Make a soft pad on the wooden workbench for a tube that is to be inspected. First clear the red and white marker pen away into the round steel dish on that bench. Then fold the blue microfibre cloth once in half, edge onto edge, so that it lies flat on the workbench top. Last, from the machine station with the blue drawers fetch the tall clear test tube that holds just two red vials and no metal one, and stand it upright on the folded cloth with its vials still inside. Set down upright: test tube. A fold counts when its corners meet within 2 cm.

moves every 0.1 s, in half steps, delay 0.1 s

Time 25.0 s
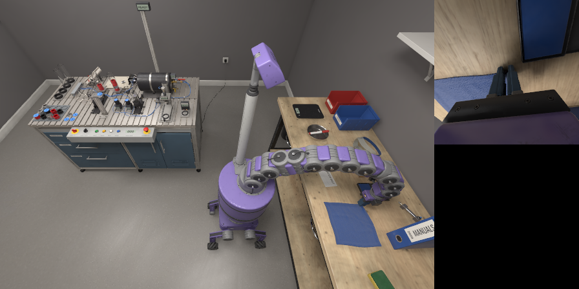C552 R713778357500600499600500500006e663684367

R498502500500500500497
R498502500
hold
hold
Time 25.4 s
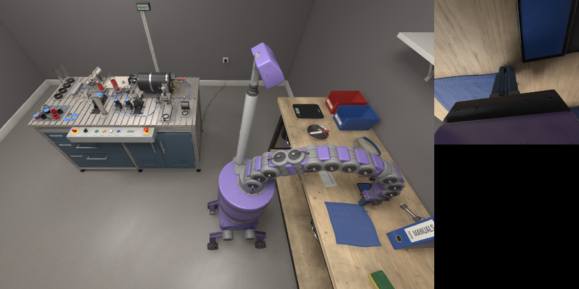C552 R713778357500600499600500500003e663684367

hold
R500502500502500498504
hold
R498502500500500500500
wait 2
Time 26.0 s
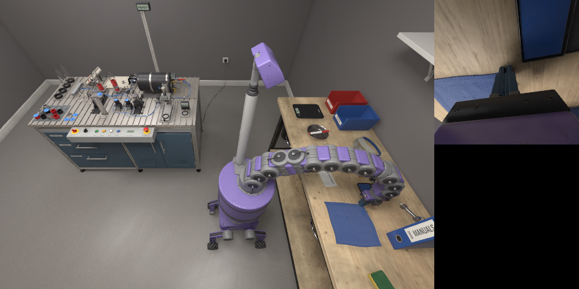C552 R713778357500600499600500500004e663684367

hold
R486484495500500498500
R473468488500502496500
R453450481500502492500
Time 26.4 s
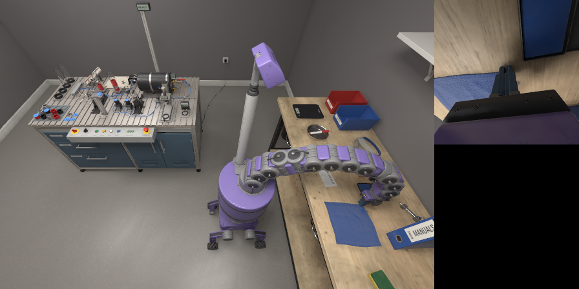C552 R710775356502600499600498500004e660681366

R439440476501502488500
R425452476501502484500
R419466477501502482500
R417476485499500478500
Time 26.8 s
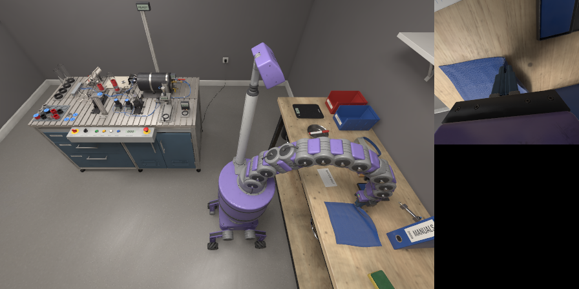C552 R694765350516599500599484498003e642666362

R414478493499500476500
R412478503500500474500
R411478511500500474500
R415486521501500478500
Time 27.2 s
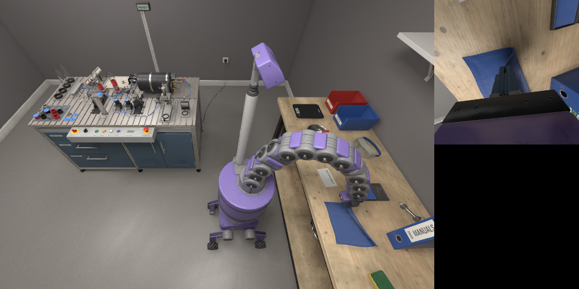C552 R674762351536593499593464499003e618657359

R422498529501500482500
R446512529501500486500
R473524524
R493520514500500498500
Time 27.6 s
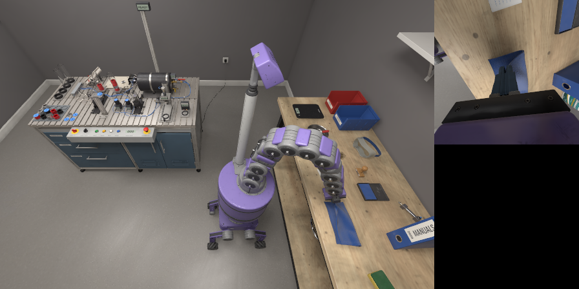C552 R665765357543590499590457498003e607657360

R498510508
hold
hold
hold
hold
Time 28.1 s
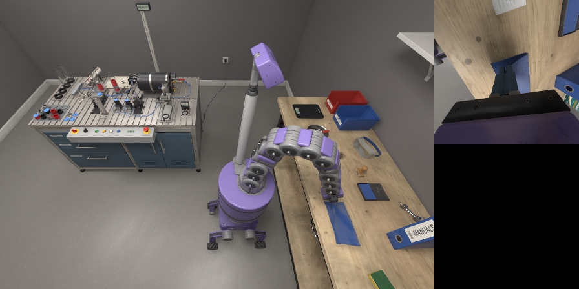C552 R665766357543590499590457498003e607658360

hold
R498498498
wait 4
R494512506
R489528509500500498515
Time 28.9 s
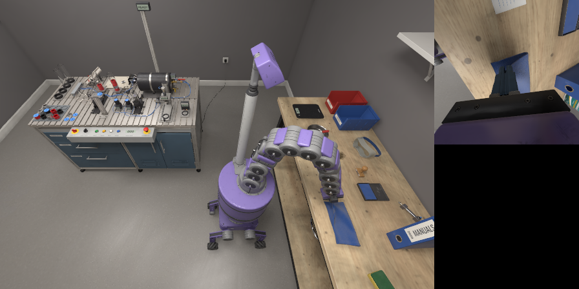C552 R665766357544590499590456498003e608659360

R487530511
R490524507
R492512506
hold
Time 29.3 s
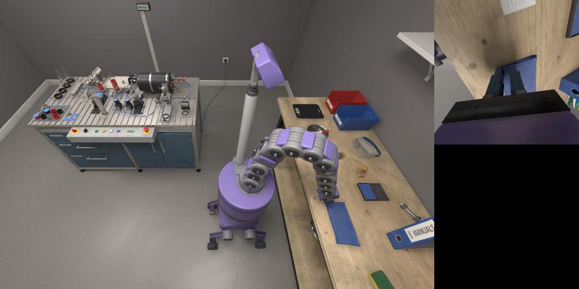C552 R663773359544590499590456498018e610662360

R496494502
R496492502
R490482501
R484470499500500502540
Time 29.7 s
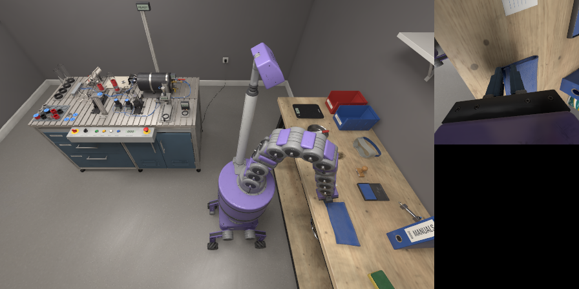C552 R663772359544590499590456498018e608661360

R483456491500498504540
R489446477500496508540
R507446454499492518540
R524448431498490528540
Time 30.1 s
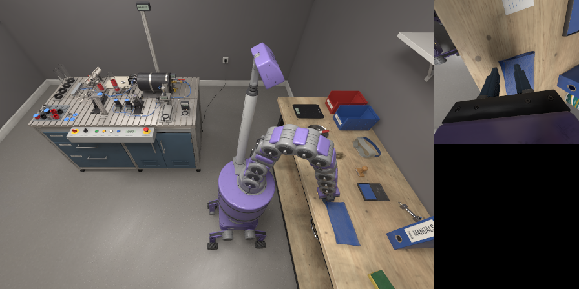C552 R660762356540592500592460500043e603654359

R529452420498488534540
R529448418498488532534e555490459
R529450422496490530500e560498461
R528454426496490530500
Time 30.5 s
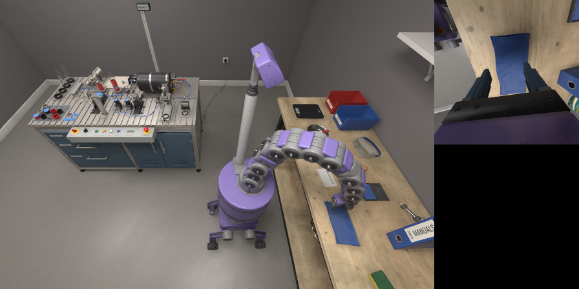C552 R667751337515599501598485510083e613651351

R522464441497490524500
R517472457497494518500
R507484476497496510500
hold
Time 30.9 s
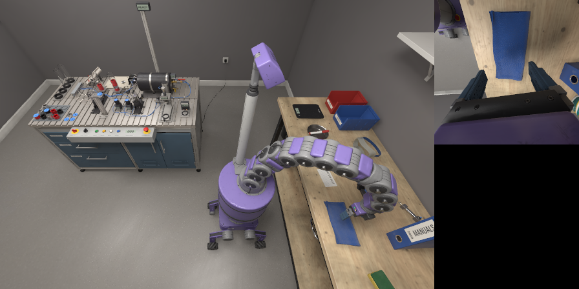C552 R671745327501600501599499514090e623653347

R498496500
hold
hold
E508499
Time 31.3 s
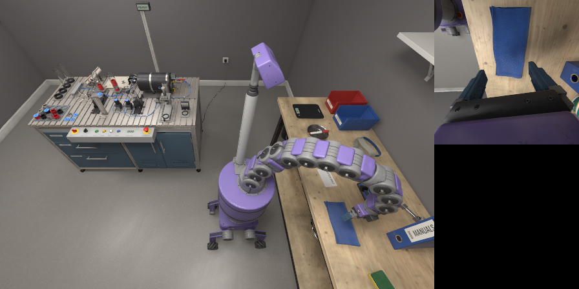C552 R671745327500600500599500515090e623653347

E524497
E548493
E574489
E599486
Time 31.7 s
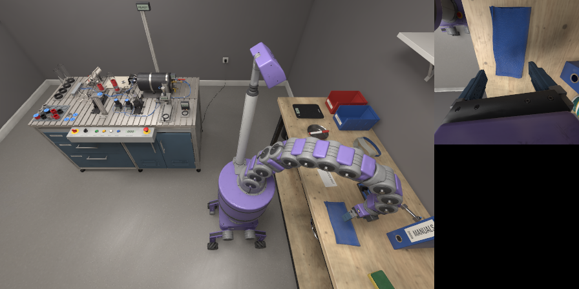C552 R671745327500600500599500515090e623653347

E622483
E641480
E657478
E669476
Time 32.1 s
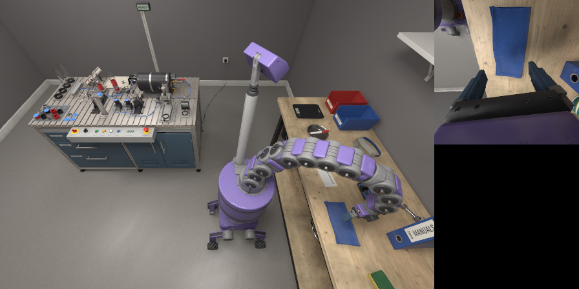C552 R671745327500600500599500515090e623653347

E676475
E679475
E676475
E669476
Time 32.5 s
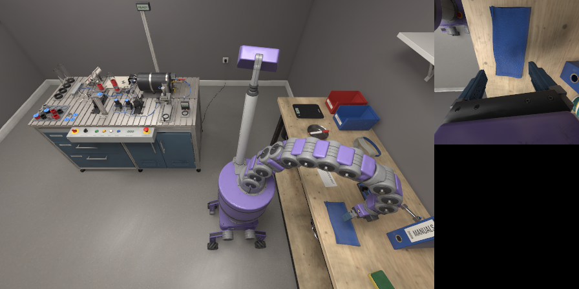C552 R671745327500600500599499515090e623653347

E657478
E641480
E621483
E598486
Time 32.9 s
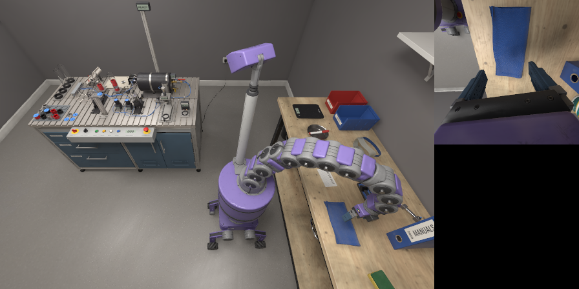C552 R671745327500600500599499515090e623653347

E573490
E545494
hold
hold
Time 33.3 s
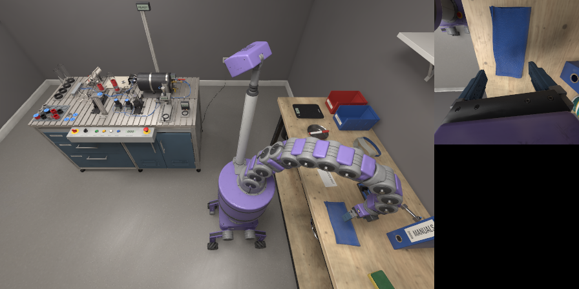C552 R671745327500600500599499515090e623653347

hold
hold
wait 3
R501496504499498498500
R509490511498490494500
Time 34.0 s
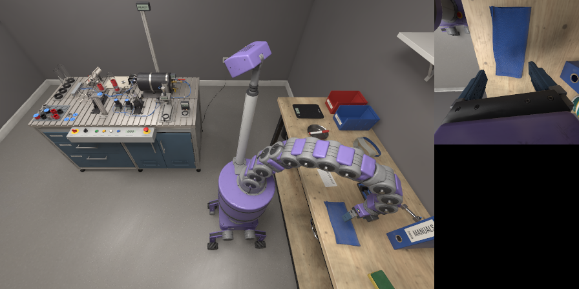C552 R671745327501600500599499517090e623653347

R523482520494478487500
R539472530491464479500e489484534
R549464543486452473500e484478548
R557454549480444468500e475474553
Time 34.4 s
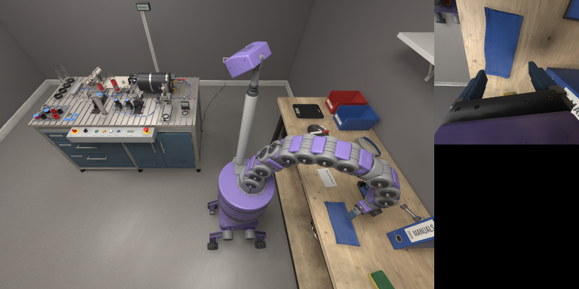C552 R679740333516599495591488540090e620649354

R560444557474438464500e469472555
R557436560470436462500e463474557
R551432559466438463500e460476557
R543428555463444466500e460480552
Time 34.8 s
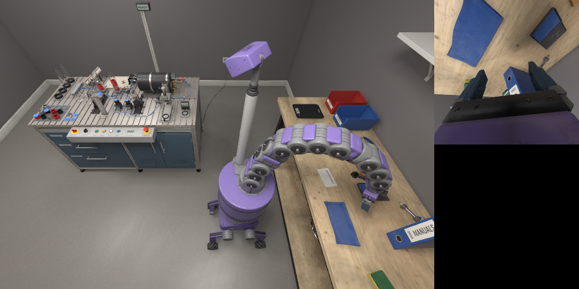C552 R692727345544589488558482579090e613644367

R533430548465450469500e459482548
R524438537466458473500
R517448528470468478500
R509462521479478483500
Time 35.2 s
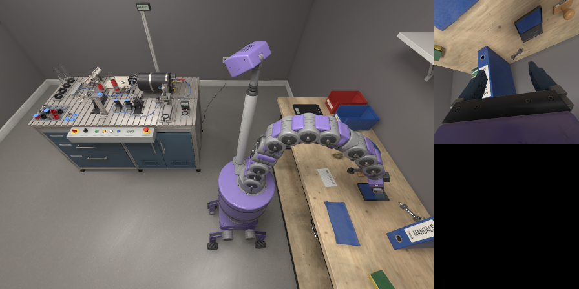C552 R698714354566573484526498597090e605640375

R503478510490488490500
R502488503496496495500
hold
R497498500500500500500
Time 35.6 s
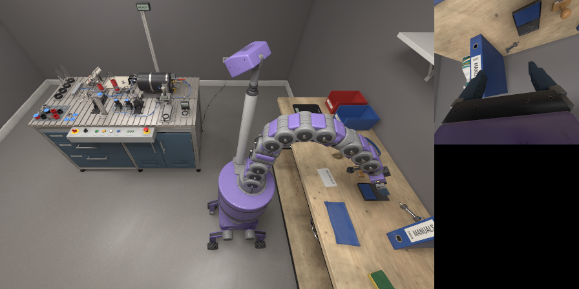C552 R699712355569571484522500597090e603640376

hold
hold
hold
B498501502
B491503506
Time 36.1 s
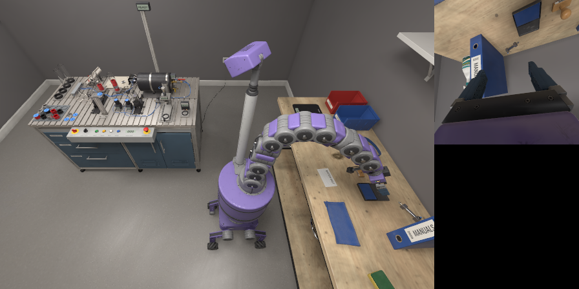C552 R699712355569571484522500598090e603640376

B482505513
B473508519
B464510525
B457512531
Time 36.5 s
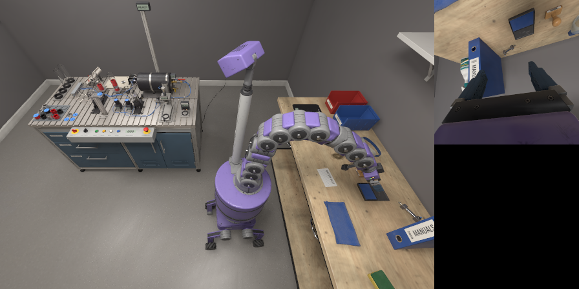C552 R691712364569571488518500598090e592640382

B450514536
B444515540
B439515543
B436516546
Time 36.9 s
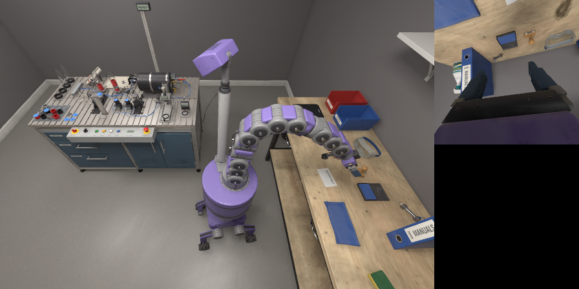C552 R670712385570571495507500600090e569640392

B434517548
B433517548
B433517547
B435517546
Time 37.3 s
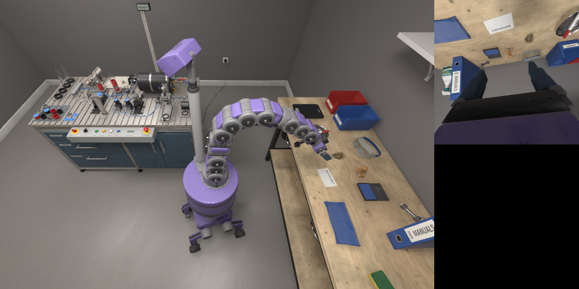C552 R640712408570571505492500600090e538640400

B437517545
B442516542
B447514538
B454512533
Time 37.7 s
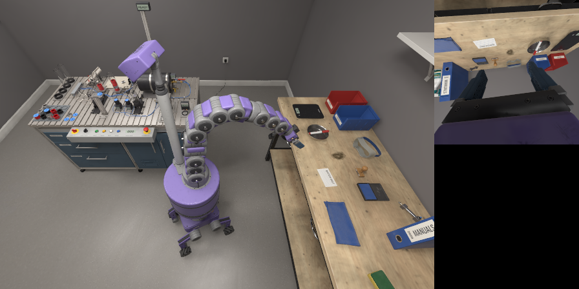C552 R609712425569571514479500598090e511640404

B462510527
B469509522
B477507516
B487504509
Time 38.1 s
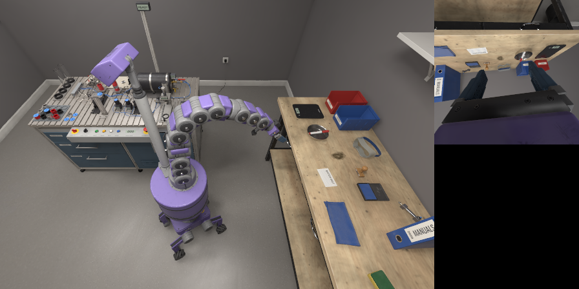C552 R589712433568571520471500596090e496640404

B495502504
B496504505
B491510510
B484518516
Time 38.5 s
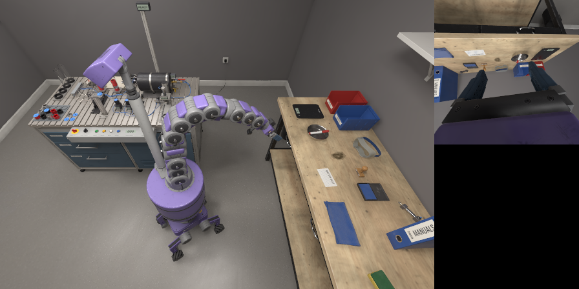C552 R587712435567571521470500595090e492640406

B477525522
B471530528
B465535533
B461539538
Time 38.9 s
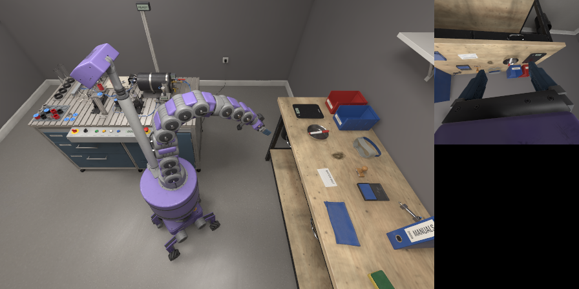C552 R567712450566571526463500593090e472640415

R496496498 B457542541
B454545544
B451547546
B450548547
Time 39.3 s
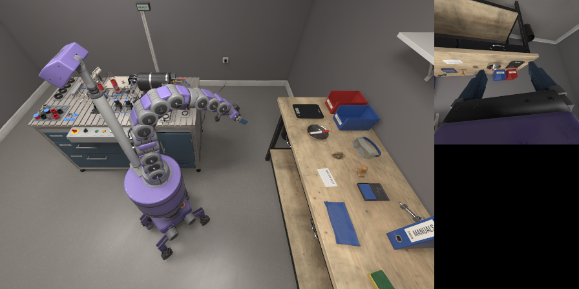C552 R532712470562571534452500587090e442640423

B450548547
B451548547
B453546545
B456544542
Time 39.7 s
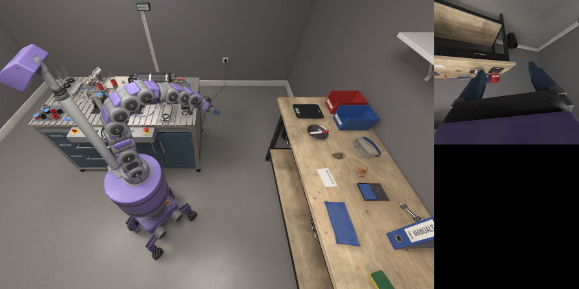C552 R489712488556571543440500580090e408640428

B460540539
B464536535
B469531530
B475526524
